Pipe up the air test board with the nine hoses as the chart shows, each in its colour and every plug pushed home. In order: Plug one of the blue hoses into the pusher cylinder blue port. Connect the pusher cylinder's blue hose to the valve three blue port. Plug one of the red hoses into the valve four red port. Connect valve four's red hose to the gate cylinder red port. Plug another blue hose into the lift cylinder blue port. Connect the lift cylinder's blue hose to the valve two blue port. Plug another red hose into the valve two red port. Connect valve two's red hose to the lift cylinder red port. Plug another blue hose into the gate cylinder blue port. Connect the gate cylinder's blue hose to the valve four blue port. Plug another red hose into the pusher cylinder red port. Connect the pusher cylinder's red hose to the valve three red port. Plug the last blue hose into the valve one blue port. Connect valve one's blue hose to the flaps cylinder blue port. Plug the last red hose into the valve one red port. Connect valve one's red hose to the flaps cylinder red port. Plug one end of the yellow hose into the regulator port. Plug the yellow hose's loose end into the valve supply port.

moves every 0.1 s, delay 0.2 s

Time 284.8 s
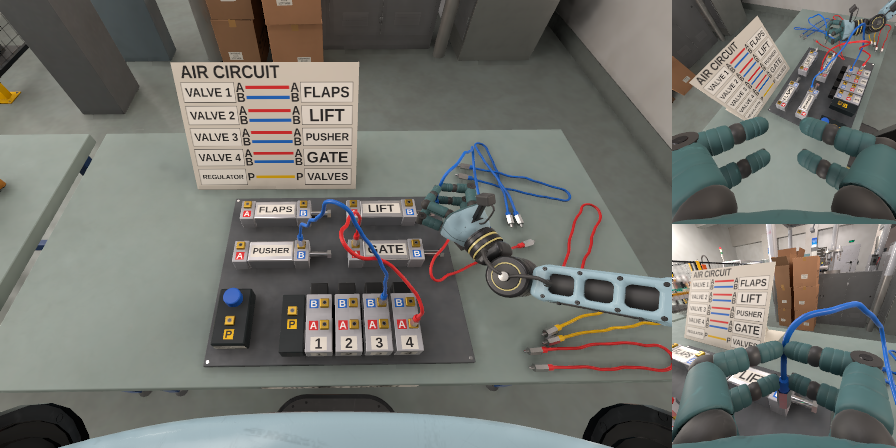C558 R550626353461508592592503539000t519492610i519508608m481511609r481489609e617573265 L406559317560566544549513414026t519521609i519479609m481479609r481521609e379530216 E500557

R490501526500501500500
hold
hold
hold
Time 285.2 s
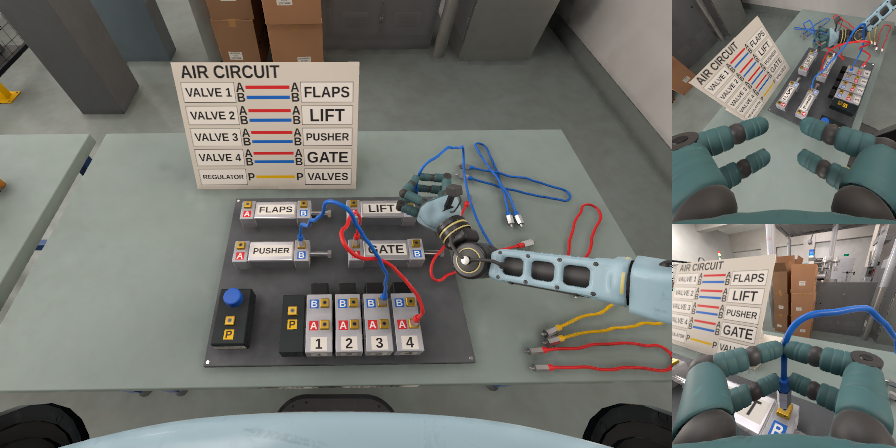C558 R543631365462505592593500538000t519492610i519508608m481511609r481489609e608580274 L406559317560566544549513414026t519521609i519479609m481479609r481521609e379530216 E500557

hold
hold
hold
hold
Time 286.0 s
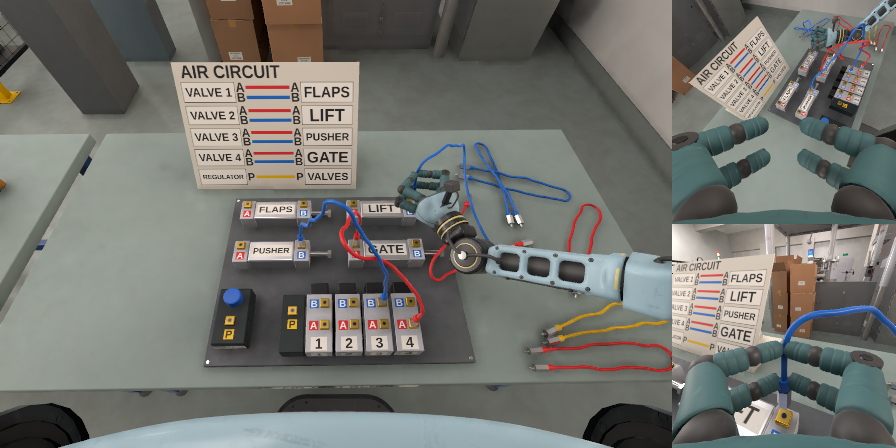C558 R543631366463505593593500537000t519492610i519508608m481511609r481489609e607580275 L406559317560566544549513414026t519521609i519479609m481479609r481521609e379530216 E500557

R501499499
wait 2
R500502499
R499505499501500499500
R499507498
R499507498501500498500
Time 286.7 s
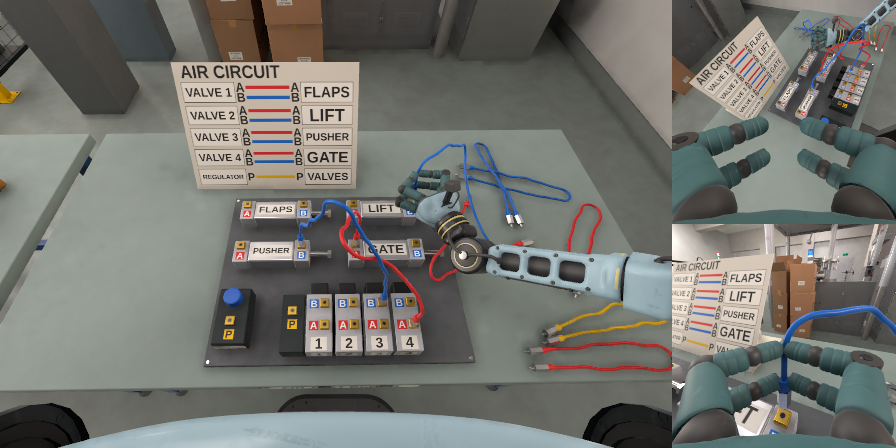C558 R544631367463505593593500537000t519492610i519508608m481511609r481489609e607580275 L406559317560566544549513414026t519521609i519479609m481479609r481521609e379530216 E500557

R500506498
R500505499
R500505499
R500505499
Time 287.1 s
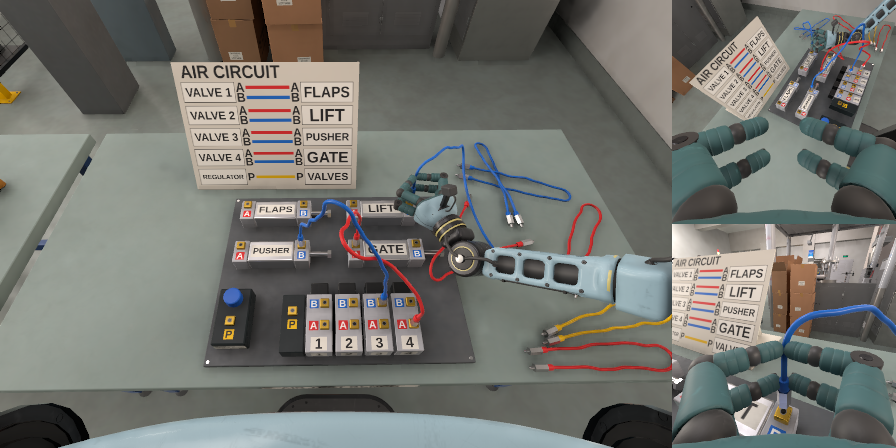C558 R543634366463505593593498537000t519492610i519508608m481511609r481489609e606581275 L406559317560566544549513414026t519521609i519479609m481479609r481521609e379530216 E500557

hold
hold
hold
hold
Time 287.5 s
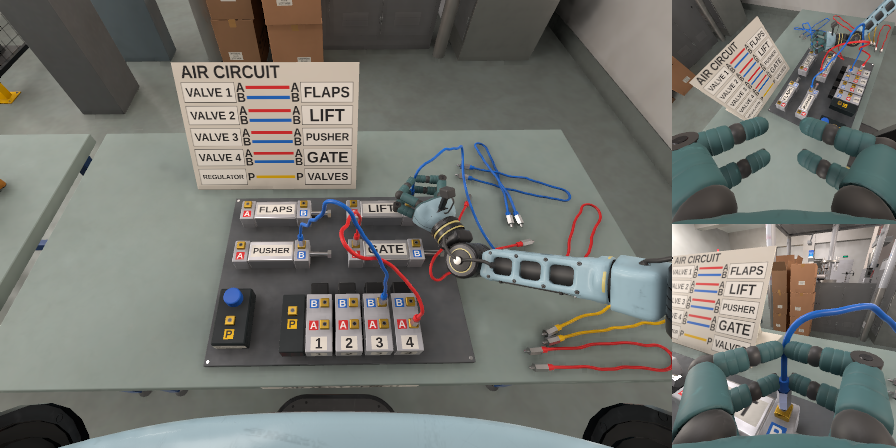C558 R543635367463505593593498537000t519492610i519508608m481511609r481489609e605582276 L406559317560566544549513414026t519521609i519479609m481479609r481521609e379530216 E500557

R501503499499500500500
R501504499
R502506498
R502507498e497500503
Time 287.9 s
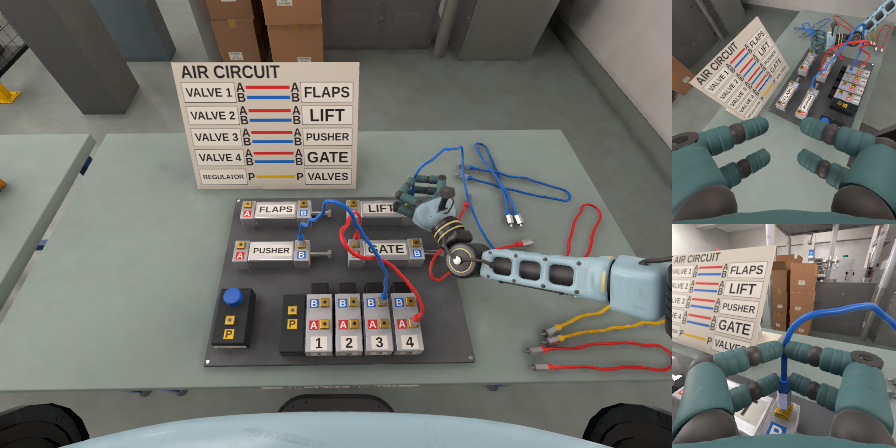C558 R543635367463505593593498537000t519492610i519508608m481511609r481489609e605582276 L406559317560566544549513414026t519521609i519479609m481479609r481521609e379530216 E500557

R501508498
R501509499
R501510499
R502511499
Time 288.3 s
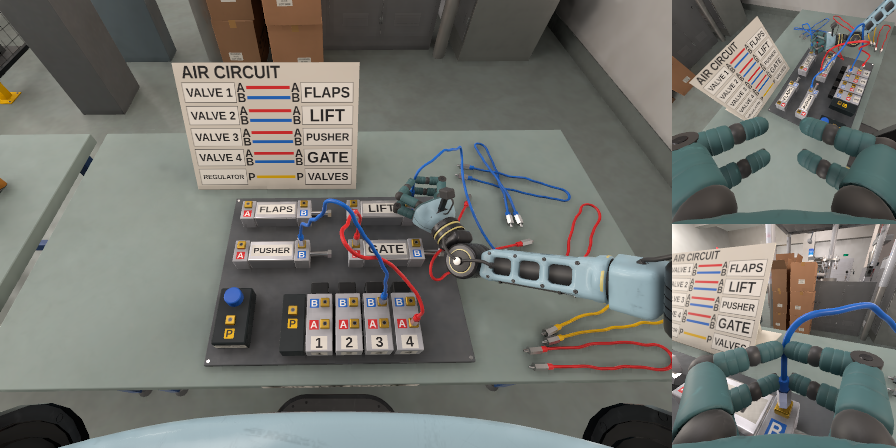C558 R543636367463505593593498537000t519492610i519508608m481511609r481489609e605582277 L406559317560566544549513414026t519521609i519479609m481479609r481521609e379531217 E500557

R502509499
hold
hold
R501506499
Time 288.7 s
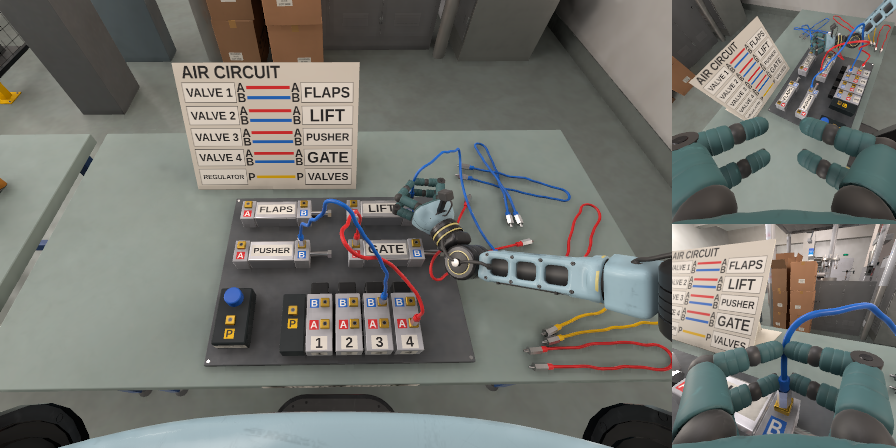C558 R543638367463506593593498537000t519492610i519508608m481511609r481489608e604583277 L406559317560566544549513414026t519521609i519479609m481479609r481521609e379531217 E500557

hold
hold
hold
R501502499t500509492i500487490m500486489r500513490
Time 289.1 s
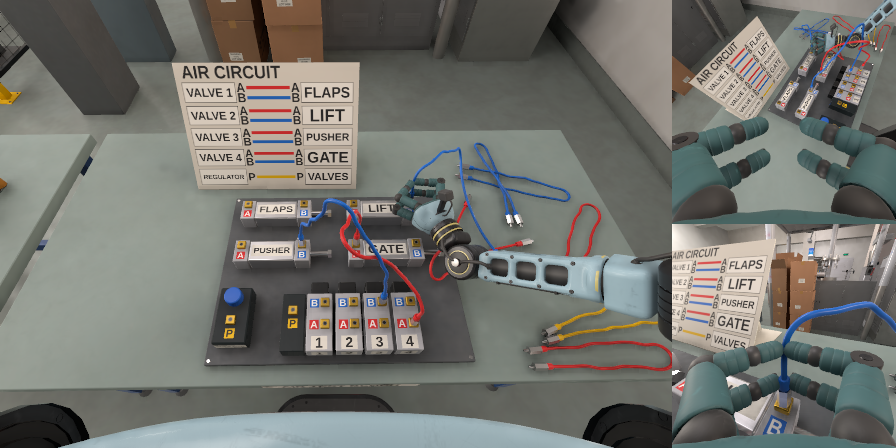C557 R543638367463506593593498537000t519492610i519508608m481511609r481489608e604583277 L406559317560566545549513414026t519521609i519479609m481479609r481521609e379531217 E500557

R501498499t500503495i500494494m500493493r500507494
Rt500493498i500506499m500504498r500496499
R501498499t500488500i500513501m500510500r500490501
Rt500488501i500514502m500510501r500490501
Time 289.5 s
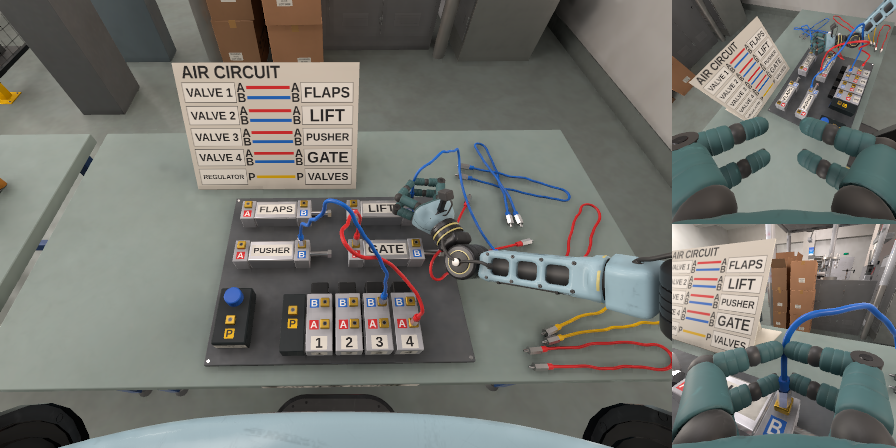C558 R543637367463506593593498537000t519492609i519508608m481511609r481489608e605582277 L406559317560566544549513414026t519521609i519479609m481479609r481521609e379531217 E500557

R501498495t500493501i500511501m500508501r500492501
R506495484m500503500r500497500
R512490471499499501500i500501500m500501500r500499500
R520482458490492501500i500498500
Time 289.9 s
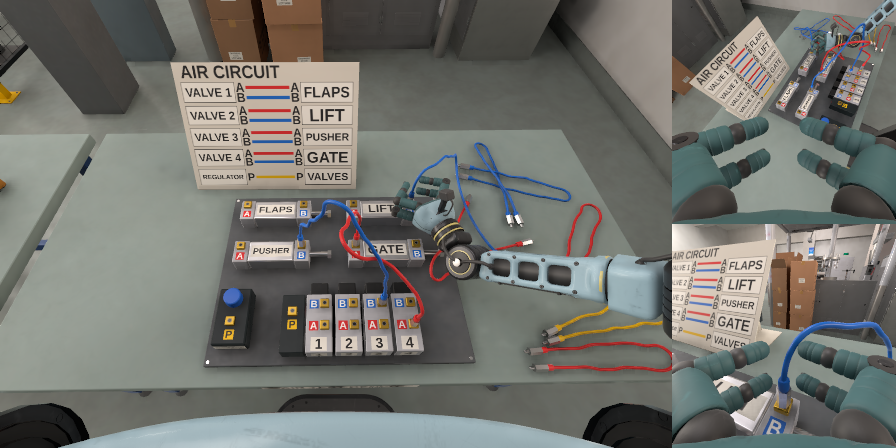C558 R543637366463506593593498537026t519479609i519521609m481520609r481480609e605582276 L406559317560566544549513414026t519521609i519479609m481479609r481521609e379530216 E500557

R525475451480485500500
R532472450470482497500
R537474453466483495500
R533482465472489494500
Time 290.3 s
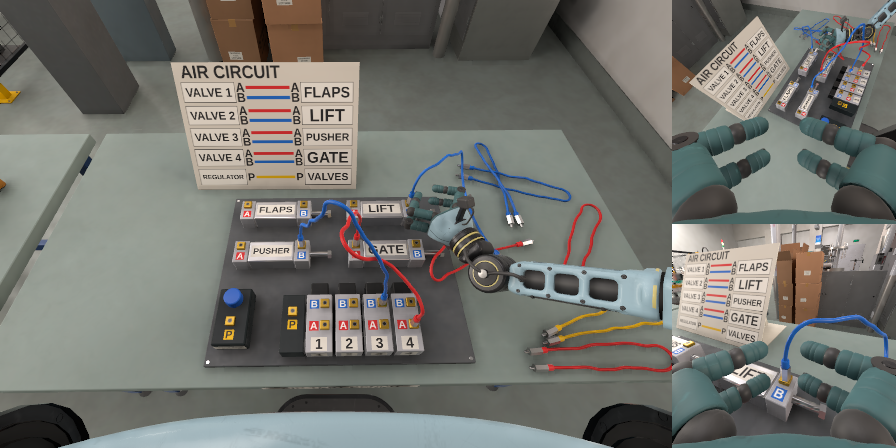C558 R548632354456515589590503544027t519479609i519522609m481521609r481479609e616574267 L406559317561566544549513414026t519521609i519479609m481479609r481521609e379530216 E500557

R525490479481494495500
R515495489487497496500e506484488
R511497494490498496500e502483497 Le500501501
R512497494491499496500e502481500 Le500501500
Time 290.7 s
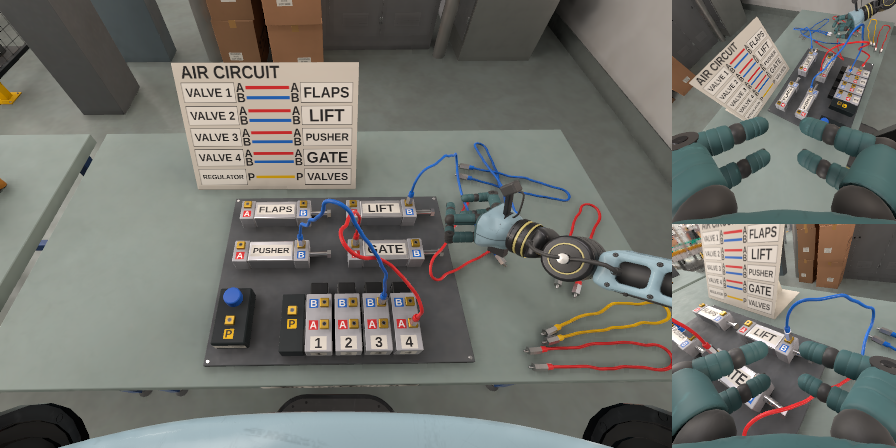C558 R559627341447545572583514553026t519479609i519521609m481521609r481479609e626558251 L406559317560566544549513414026t519521609i519479609m481479609r481521609e378531217 E500557

R513497493492499497500e502484497
R514497493492499497500e503490494
R515499494492500496500
R516499495491500495500
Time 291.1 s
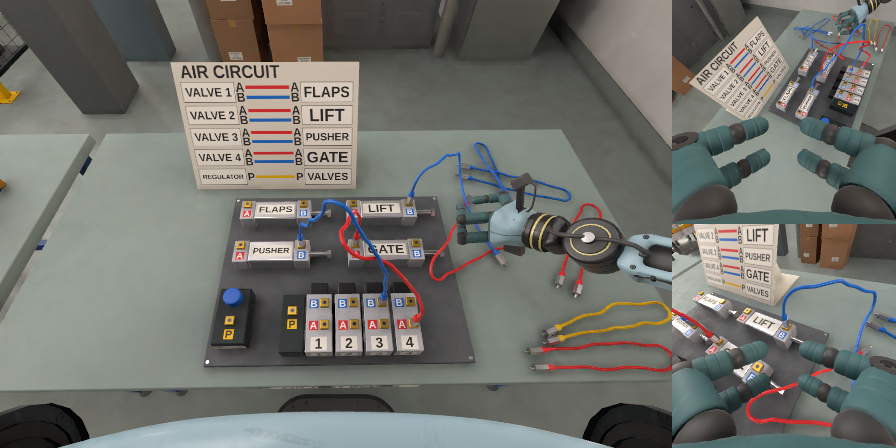C558 R563626338447554565583517553026t519479609i519521609m481521609r481479609e627552249 L406559317560566544549513414026t519521609i519479609m481479609r481521609e378531216 E500557

R522501496488501492500
R539506497479503486500
R554514500470506479500e498497511 Le500499500
R561526504465509473500e492495534
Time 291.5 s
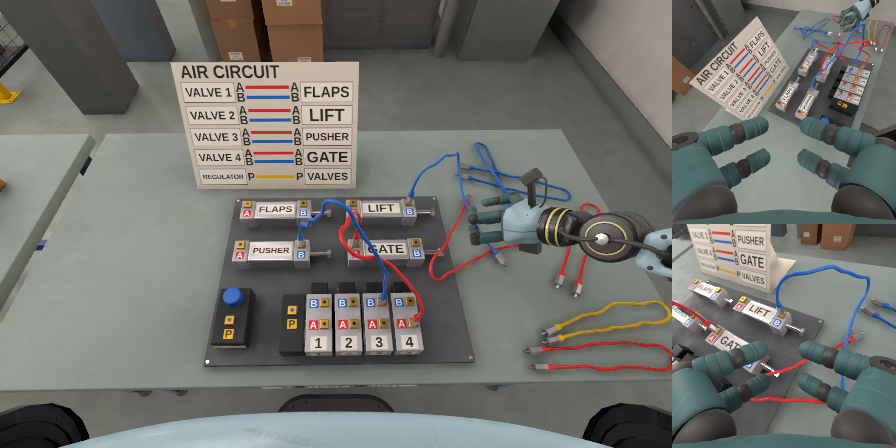C558 R569626337450564559584518551026t519479609i519521609m481521609r481479609e627551246 L406559317560566544549513414026t519521609i519479609m481479609r481521609e378531217 E500557

R554537506465510471500e486498553 Le500500500
R539542505469509473500e480502560
R523537502475507478500e479507552
R510524499485504486500e485505534
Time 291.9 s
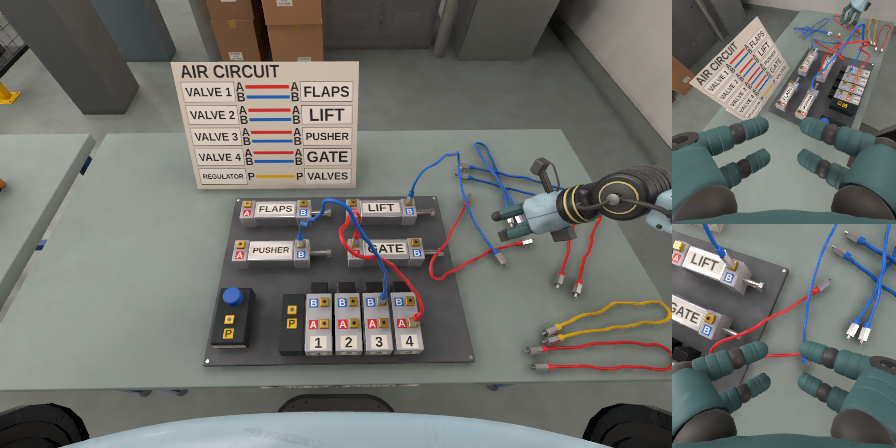C558 R588634337475591532592511538026t519479609i519521609m481521609r481479609e625550255 L406558317560566544549513414026t519521609i519479609m481479609r481521609e378530217 E500557

R503510498e492503516
hold
hold
hold
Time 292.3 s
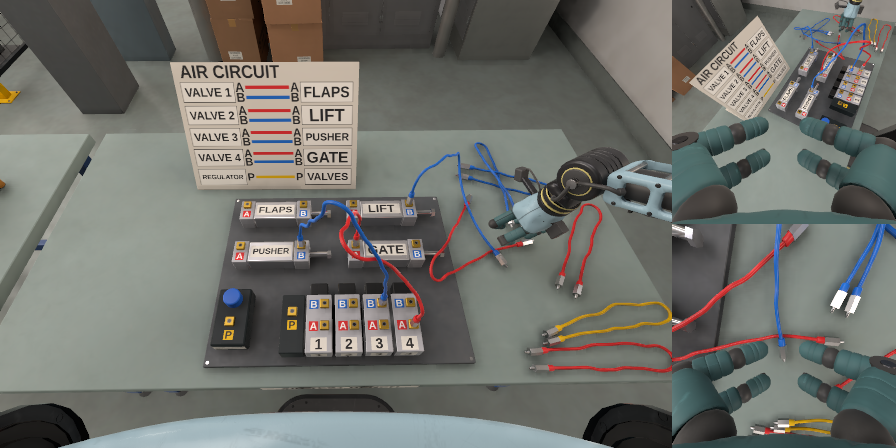C558 R595644336495599511595501531026t519479609i519521609m481521609r481479609e621551267 L406559317560566544549513414026t519521609i519479609m481479609r481521609e379530216 E500557

hold
hold
hold
hold
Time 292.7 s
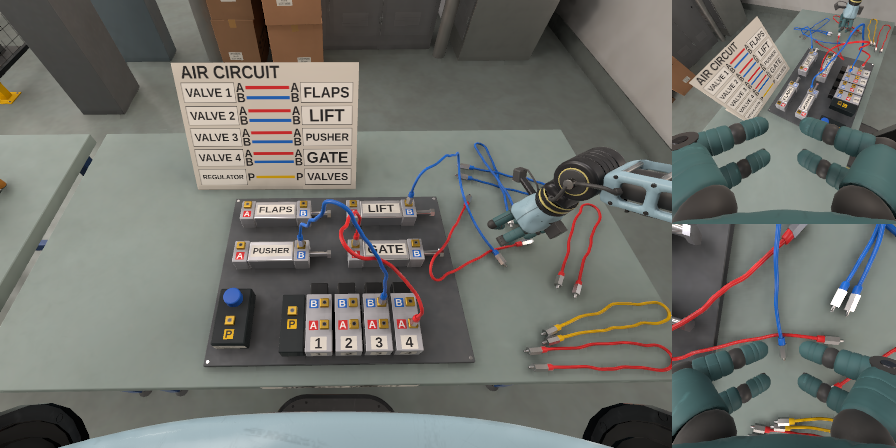C558 R595644336496599511595501531026t519479609i519521609m481521609r481479609e620552268 L406559317560566544549513414026t519521609i519479609m481479609r481521609e378531216 E500557

R499500498
hold
hold
hold
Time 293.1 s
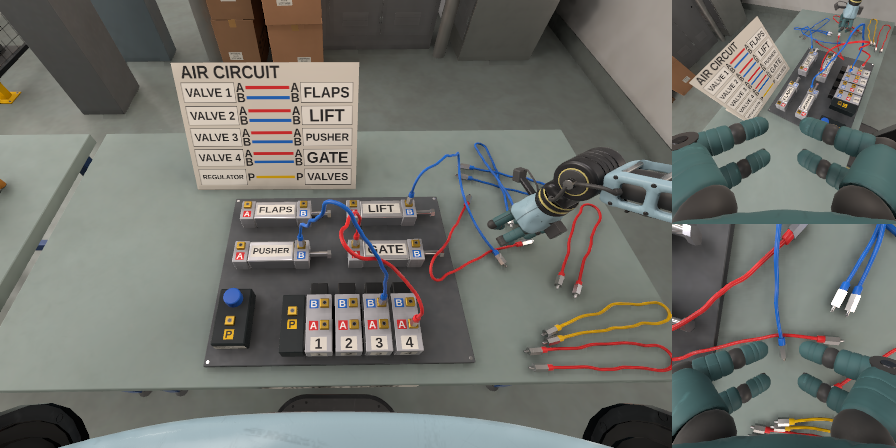C558 R595644336496599511595501531026t519479609i519521609m481521609r481479609e620552268 L406559317560566544549513414026t519521609i519479609m481479609r481521609e379531216 E500557

R499508501500498500500
R498517502500496499500
R497524503499495499500
R496526503499495499500
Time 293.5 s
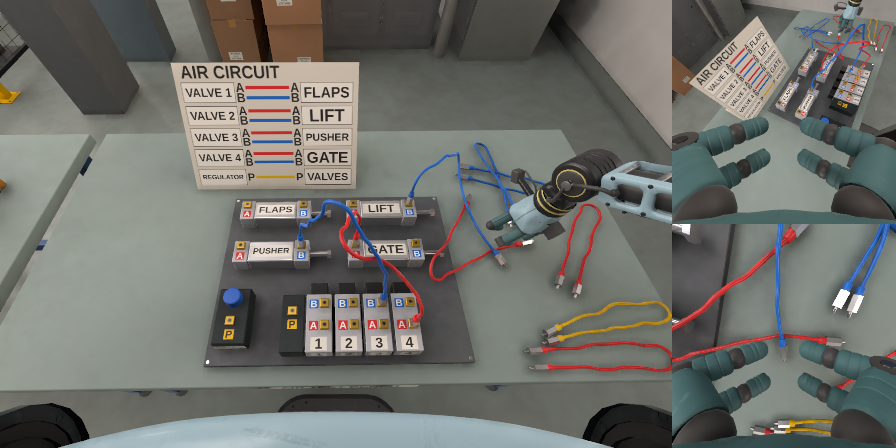C558 R594646337495599511595501532026t519479609i519521609m481521609r481479609e620552268 L406559317560566544549513414026t519521609i519479609m481479609r481521609e379531216 E500557

R495526503500494499500
R496525502500495499500
R497523502500496500500
R498521501
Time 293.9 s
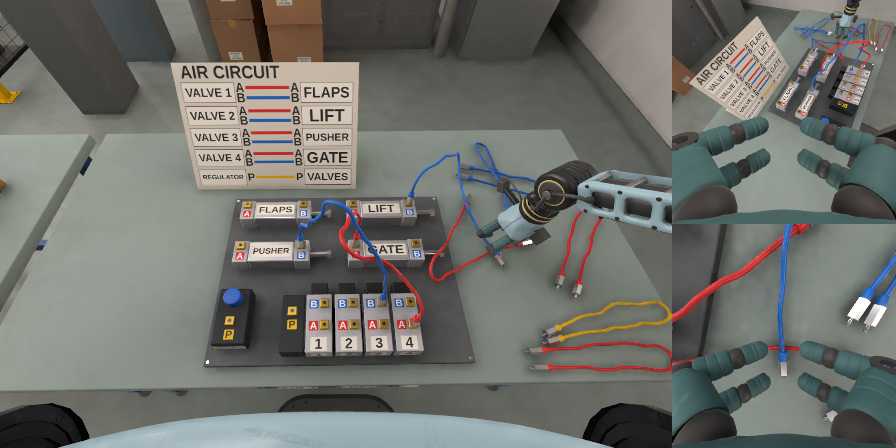C558 R593655338496599509592500538026t519479609i519521609m481521609r481479609e617555273 L406559317560566544549513414026t519521609i519479609m481479609r481521609e379530216 E500557

R499517501
R500514500
R500510500
R500507500
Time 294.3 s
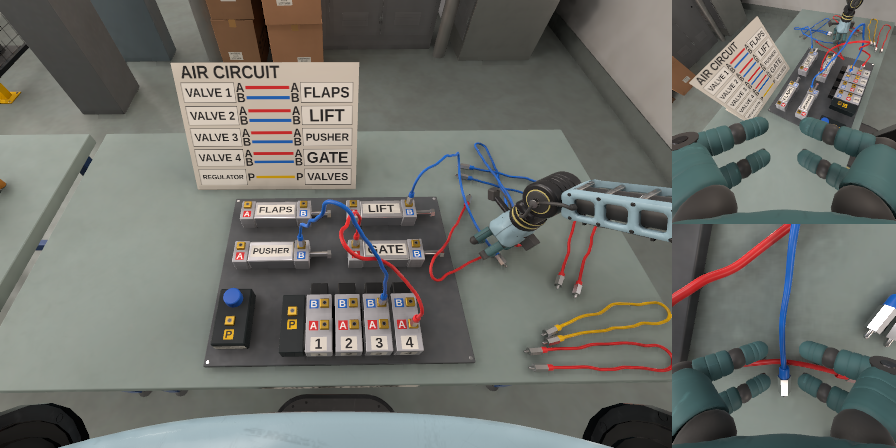C558 R592662339496599509591500541026t519479609i519521609m481521609r481479609e614559277 L406559317560566544549513414026t519521609i519479609m481479609r481521609e379530216 E500557

hold
hold
hold
R500502500t500505500i500495500m500495500r500505500
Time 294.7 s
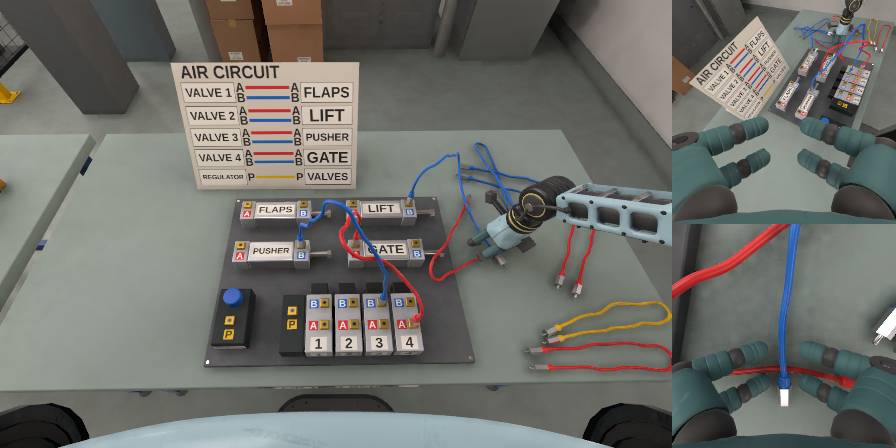C558 R592665339496599509591500541026t519479609i519521609m481521609r481479609e613561278 L406559317560566544549513414026t519521609i519479609m481479609r481521609e379530216 E500557

R500504500
R500504500t500505500i500495500r500505500
Rt500505500i500495500m500501501r500505500
R499503499500500500500t500505500i500495500r500505500
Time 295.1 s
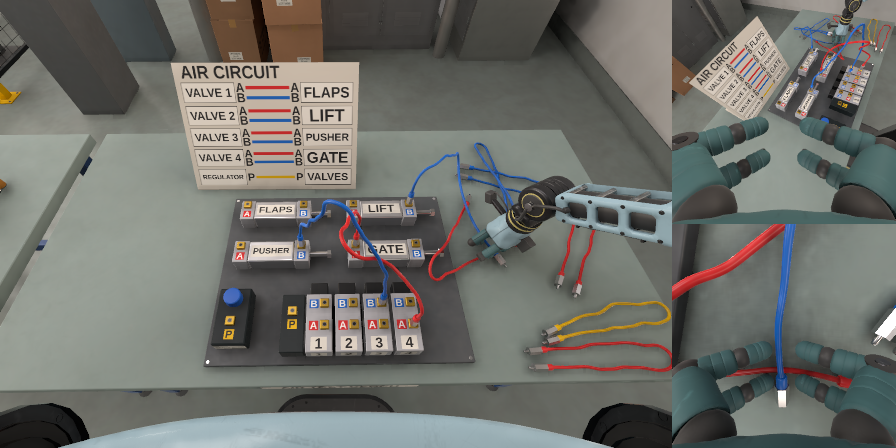C558 R592665340496599509591500541018t519483609i519517609m481518608r481483609e612561278 L406559317560566544549513414026t519521609i519479609m481479609r481521609e379531216 E500557

Rt500505500i500495500r500505500
Rt500505500i500495500r500505500
R500502499t500505500i500495500m500502502r500505500
Rt500505500i500495500r500505500
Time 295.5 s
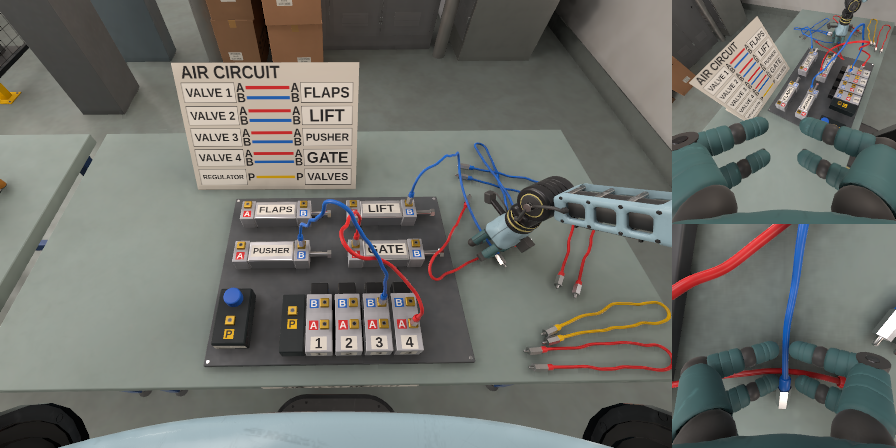C558 R592665340496599509591499541007t519489609i519512609m481518607r481488609e612561279 L406559317560566544549513414026t519521609i519479609m481479609r481521609e379531217 E500557

Rt500505500i500495500r500505500
Rt500501499i500498499m500501502r500501500
Rt500505495i500492494m500495499r500505496
Rt500509492i500487490m500489496r500510492
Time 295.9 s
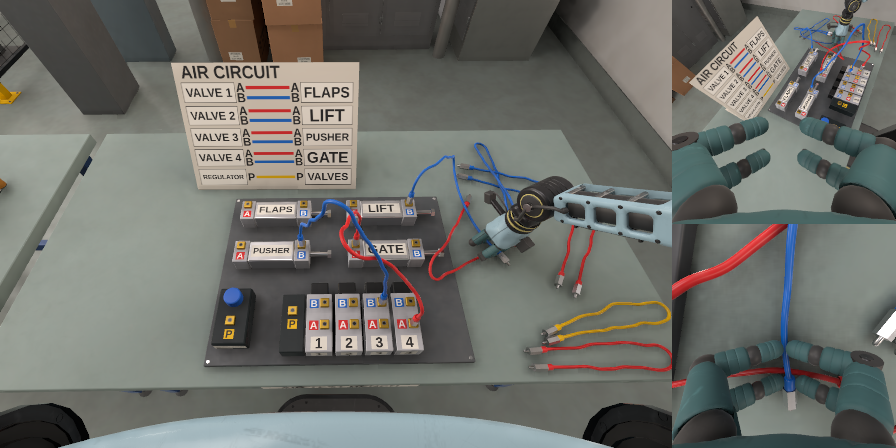C558 R592665340496599509591499541002t519492611i519510611m481518607r481493609e612561279 L406559317560566544549513414026t519521609i519479609m481479609r481521609e379531217 E500557

Rt500511491i500485487m500486493r500513489
Rm500488494
Ri500485488
hold
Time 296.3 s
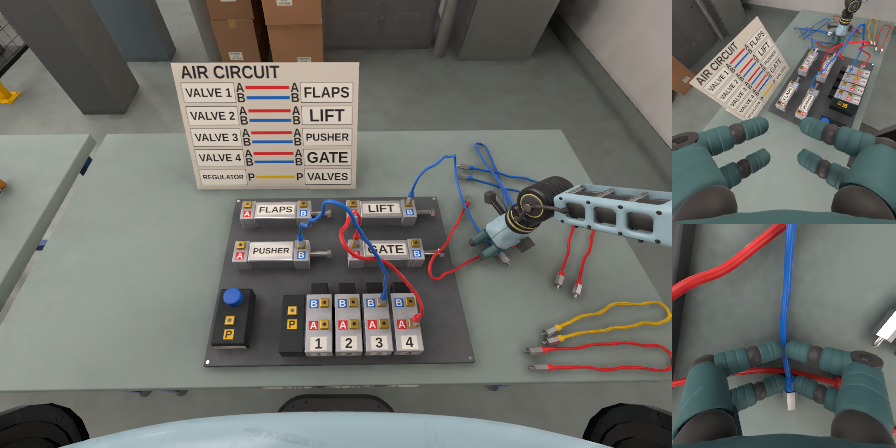C558 R592666340496599509591500541000t519493610i519509609m481516606r481495608e612561279 L406559317560566544549513414026t519521609i519479609m481479609r481521609e378531216 E500557

hold
R500500499
hold
hold
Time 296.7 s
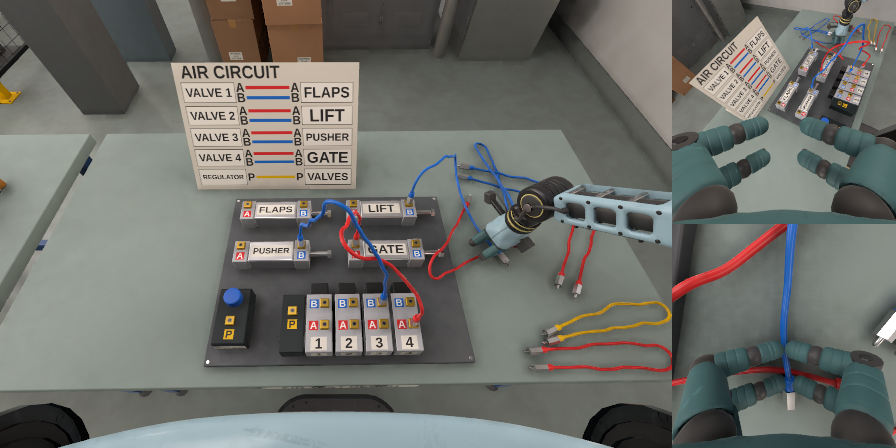C558 R592666340496599509591500541000t519493610i519509609m481516606r481495608e612561279 L406559317560566544549513414026t519521609i519479609m481479609r481521609e379531216 E500557

hold
hold
R500500499
hold
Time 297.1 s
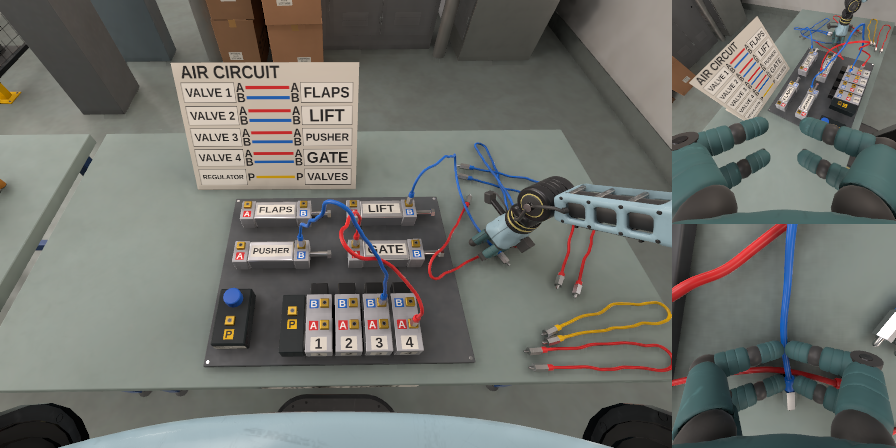C558 R592665340496599509591500541000t519493610i519509609m481516606r481495608e612561278 L406559317560566544549513414026t519521609i519479609m481479609r481521609e379530216 E500557

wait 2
Rt500508493i500487490m500490495r500509492
Rt500501496i500496495m500495499r500500497
Rt500491499i500507499m500501502r500490500
Rt500489500i500511500m500504503r500487501
Rt500489501i500512501m500505503r500488501
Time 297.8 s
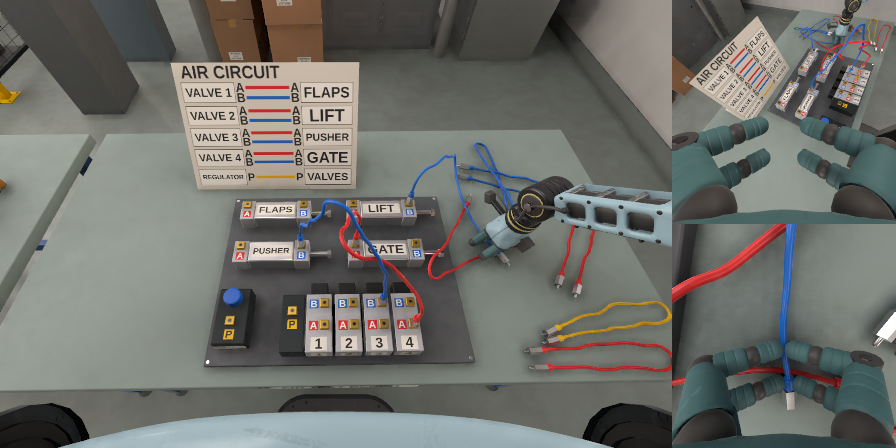C558 R592665340496599509591500541002t519491609i519509608m481515606r481493608e612561278 L406559317560566544549513414026t519521609i519479609m481479609r481521609e379530216 E500557

Rt500495501i500506501m500505504r500493501
Rt500499500m500506504
Rm500506504
Rm500506504r500501500
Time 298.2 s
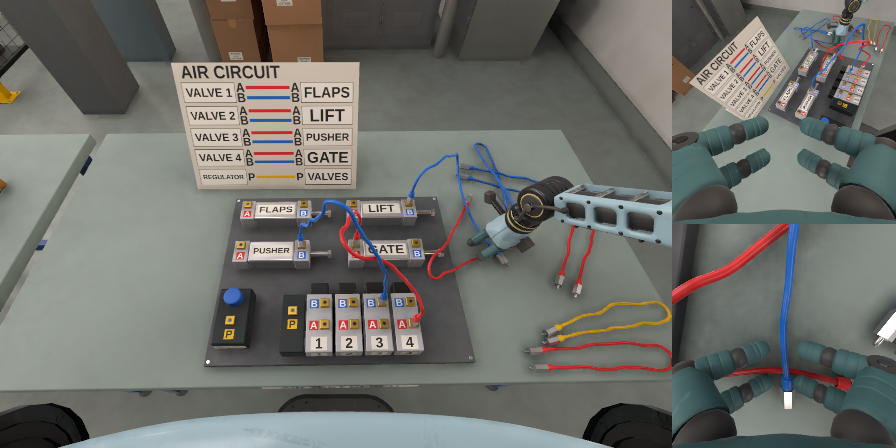C558 R592665340496599509591500541024t519480609i519520609m481517607r481480609e612561279 L406559317560566544549513414026t519521609i519479609m481479609r481521609e379531216 E500557

Rm500506505
R502501500502500501500m500507505
R504500501505500503500
R505500501507500503500m500507505
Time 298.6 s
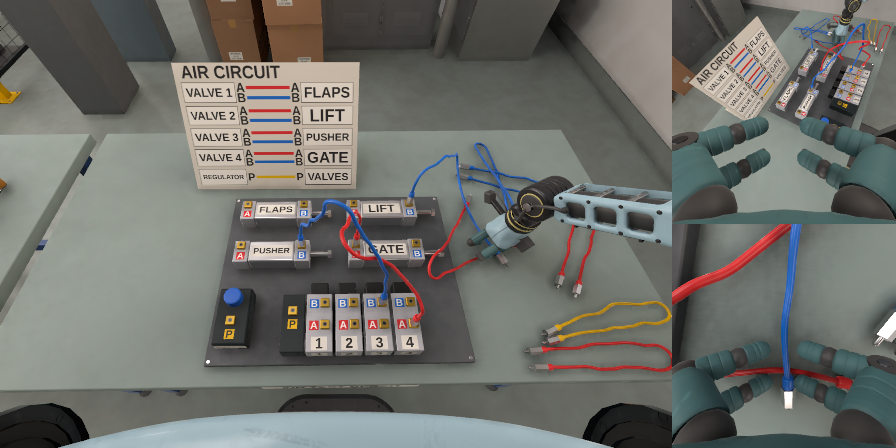C558 R592665340496599509591500541023t519481609i519520609m481518608r481481609e612561279 L406559317560566544549513414026t519521609i519479609m481479609r481521609e379531216 E500557

Rm500507505r500499500
hold
Rm500507504
R502502500500500501500
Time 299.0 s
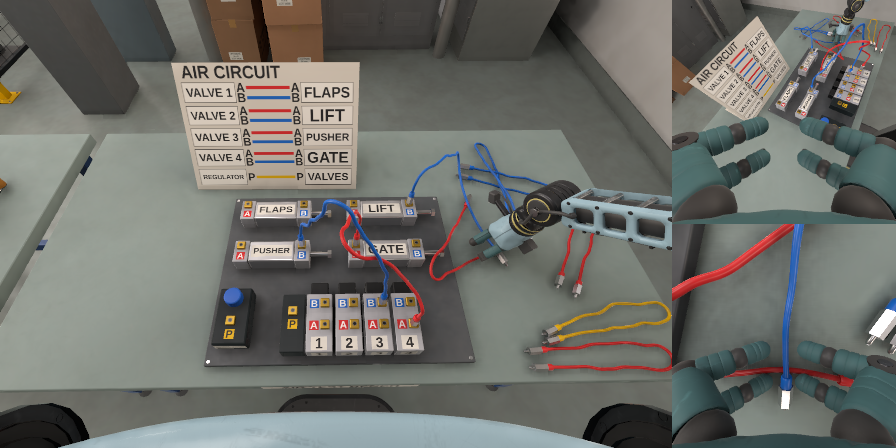C558 R593665340494599516591499540023t519481609i519520609m481519609r481481609e614561276 L406559317560566544549513414026t519521609i519479609m481479609r481521609e379531217 E500557

Rm500507504
hold
hold
R502504500t500505500i500495500m500499503r500505500
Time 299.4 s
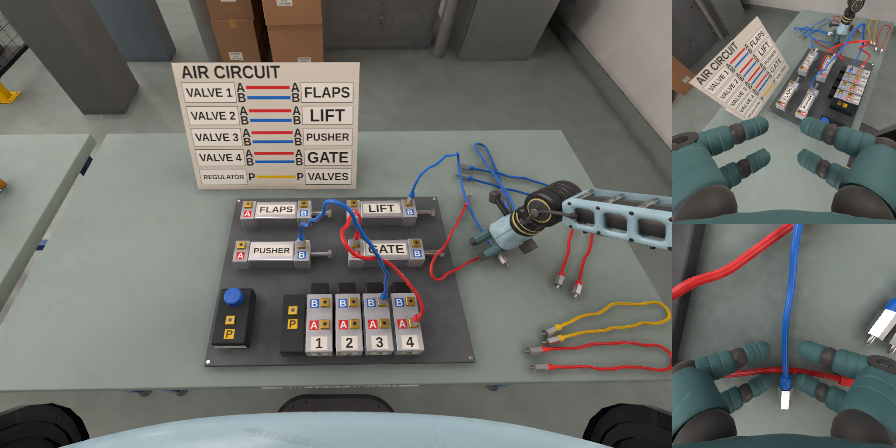C558 R593665340494599516592499540023t519481609i519520609m481519609r481480609e615561276 L406559317560566544549513414026t519521609i519479609m481479609r481521609e379531217 E500557

R502505501m500496501
Rt500505500i500495500m500496501r500505500
R500505500t500505500i500495500m500501501r500505500
Rt500505500i500495500r500505500
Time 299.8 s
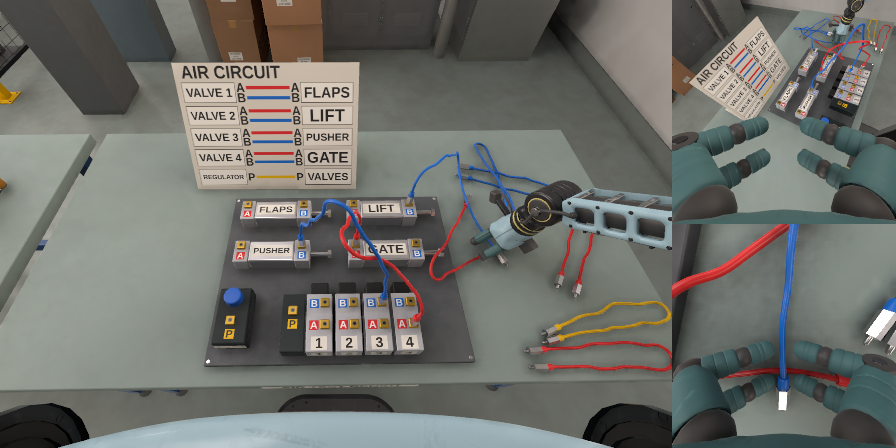C558 R594665341494599516592499540015t519485609i519516609m481516608r481484609e614561277 L406559317560566544549513414026t519521609i519479609m481479609r481521609e379531217 E500557

Rt500505500i500495500r500505500
Rt500505500i500495500r500505500
Rt500505500i500495500m500502503r500505500
Rt500505500i500495500m500502503r500505501
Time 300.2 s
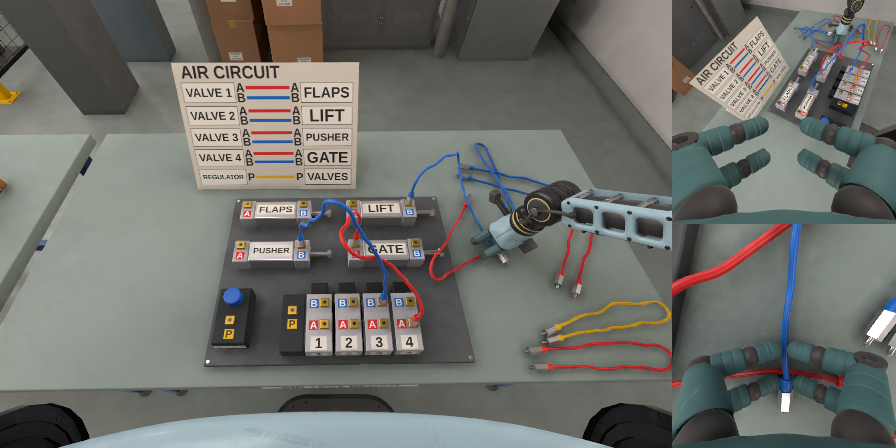C558 R593665341494599516592499540003t519491609i519510609m481516606r481489609e614561277 L406559317560566544549513414026t519521609i519479609m481479609r481521609e379531217 E500557

Ri500498499r500499500
Rt500505496i500493495m500496500r500505497
Rt500508492i500487489m500490496r500510492
Rt500510490i500483486m500487493r500514489
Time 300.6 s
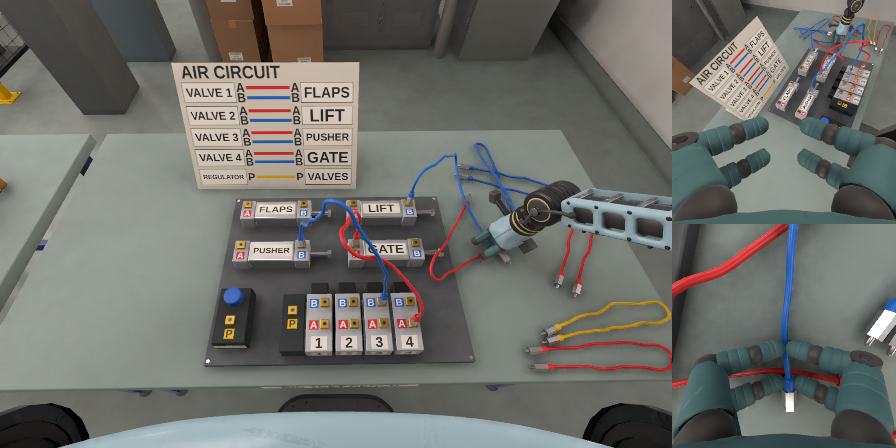C558 R593665341494599516592499540000t519493611i519510611m481517606r481492609e614561277 L406559317560566544549513414026t519521609i519479609m481479609r481521609e379531217 E500557

Ri500484487m500488494
hold
hold
hold
